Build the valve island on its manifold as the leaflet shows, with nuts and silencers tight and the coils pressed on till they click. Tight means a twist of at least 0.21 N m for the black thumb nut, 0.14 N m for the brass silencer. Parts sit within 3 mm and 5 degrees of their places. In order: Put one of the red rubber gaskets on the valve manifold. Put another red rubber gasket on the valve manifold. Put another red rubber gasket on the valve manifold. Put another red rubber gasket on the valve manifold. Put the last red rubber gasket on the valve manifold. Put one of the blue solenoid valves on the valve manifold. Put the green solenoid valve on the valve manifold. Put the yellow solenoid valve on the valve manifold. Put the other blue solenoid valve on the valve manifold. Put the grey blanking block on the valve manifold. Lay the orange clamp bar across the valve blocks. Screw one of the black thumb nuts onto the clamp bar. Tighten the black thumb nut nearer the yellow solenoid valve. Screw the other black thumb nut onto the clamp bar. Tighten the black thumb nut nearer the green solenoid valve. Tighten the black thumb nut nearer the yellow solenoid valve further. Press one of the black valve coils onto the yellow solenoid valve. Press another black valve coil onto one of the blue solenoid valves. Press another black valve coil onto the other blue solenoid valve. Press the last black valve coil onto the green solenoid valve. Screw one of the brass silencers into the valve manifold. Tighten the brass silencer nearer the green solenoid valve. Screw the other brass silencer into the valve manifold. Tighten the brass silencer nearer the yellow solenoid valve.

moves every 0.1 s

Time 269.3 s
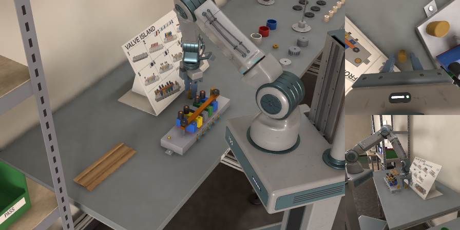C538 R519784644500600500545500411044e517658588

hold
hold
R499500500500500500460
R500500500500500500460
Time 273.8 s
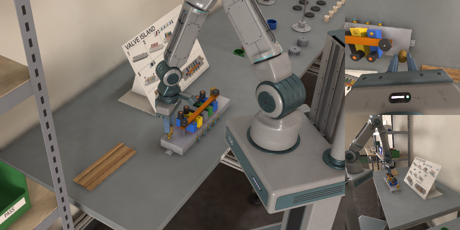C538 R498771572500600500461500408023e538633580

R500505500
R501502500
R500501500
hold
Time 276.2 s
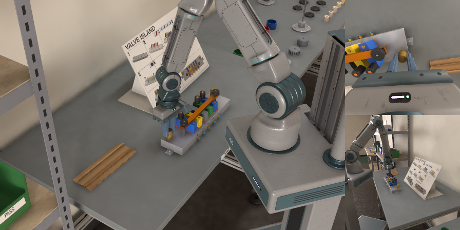C538 R498775572500600500427500432023e532635577

R499501500500557501500
R499501500500558501500
R499501500500558500500
R499501500500557500500
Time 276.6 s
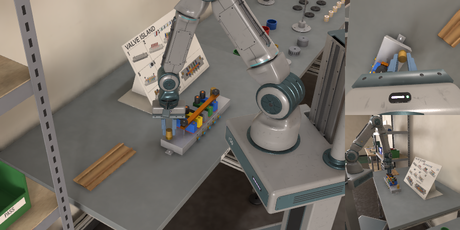C538 R498775572500600500400500510023e528634570

R499501500501557501500
R499501500501558501500
R499501500500558501500
R499501500500557501500
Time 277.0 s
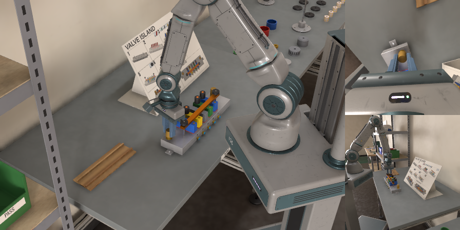C538 R499775572500600500441500581023e525633563

R499501500500557501500
R499501500500558500500
R499501500500558500500
R499501500500557500500
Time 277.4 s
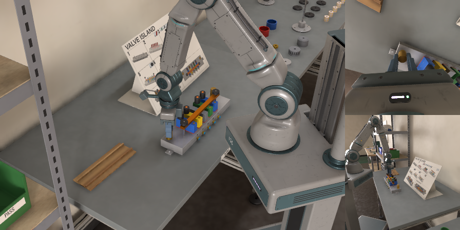C538 R499775572500600500511500599023e523633558

R499501500500557501500
R498501500501558501500
R498501500500558500500e490503479
R498500500500557500500
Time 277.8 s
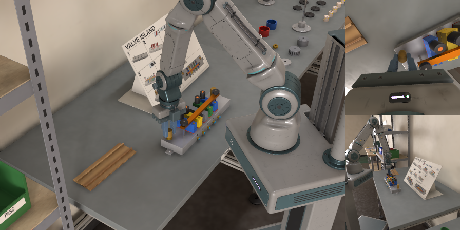C538 R499775572500600500587500549023e519634551

R498500500500557500500
R498500500500558501500
R498500500501558501500
R498500500500557500500
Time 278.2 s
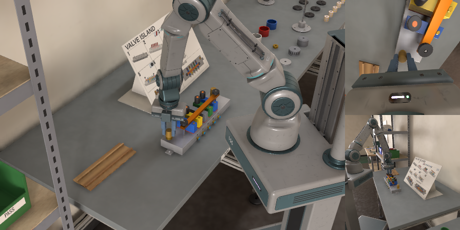C538 R498776572500600500595500468023e516636542

R498500500500557500500
R498500500500557501500
R498500500500557501500
R498500500500557500500
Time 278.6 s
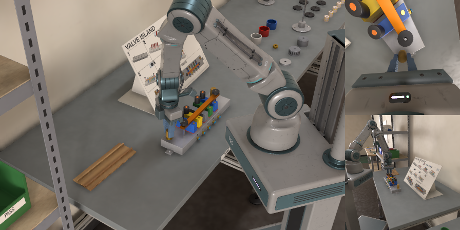C538 R498776572500600500539500408023e512639533

R498500500500557500500
R498500500500557501500
R498500500500557501500
R498500500500557500500
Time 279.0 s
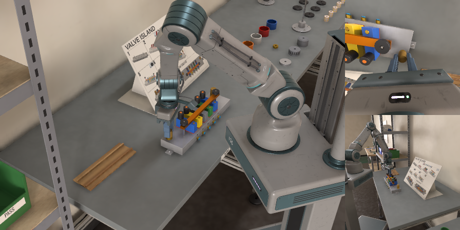C538 R498776572500600500458500409023e508643525

R498500500500557500500
R498500500500557501500
R498500500500554501500
R498500500500534500500
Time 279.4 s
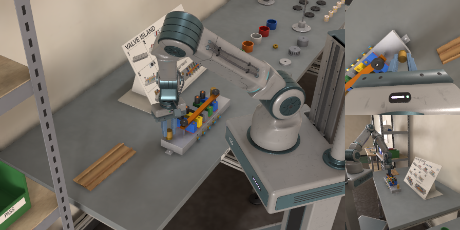C538 R498776572500600500408500460023e506648519

R498500499500513500500
hold
hold
R498498499
R498497499
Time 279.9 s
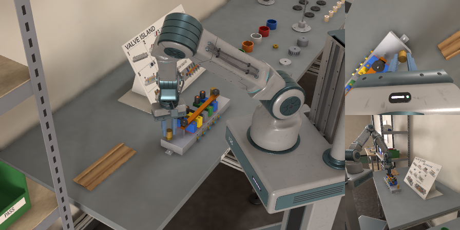C538 R498776572500600500404500471023e506648518

hold
hold
R498497499500499501510
hold
hold
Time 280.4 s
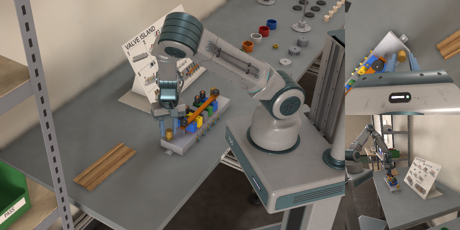C538 R498775572500600500405500470033e506648517

R500499500500500500500
R500501501500487500500
R500502500500464500500
R500502500500447500500e503493512
